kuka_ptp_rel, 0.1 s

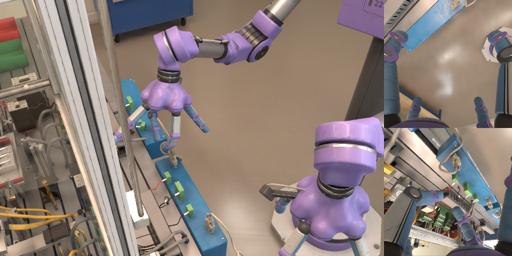R joints 31 19 88 67 -123 -26, 705 -362 160, 35 11 -93, 30 93 22, 33, tips 0 -26 179, 145 0 159, 0 27 179, -146 0 158. L joints 71 -11 36 46 -139 136, 778 137 260, -1 7 -100, -28 -96 -6, 195, tips 0 110 179, 110 0 179, 0 -110 179, -110 0 179. Camera 1239 211 986, -54 -46 -71, -64 77 -1

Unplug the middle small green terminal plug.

R: PTP_REL {A1 -0.42, A2 -1.08, A3 -1.25, A4 -2.14, A5 2.39, A6 -2.02}
R: GRIP(33.2)
R: SET_index({index_x 1.0, index_y 0.0, index_z -1.1})
L: PTP_REL {A1 0.02, A2 0.01, A3 -0.05, A4 -0.02, A5 0.05, A6 -0.03}
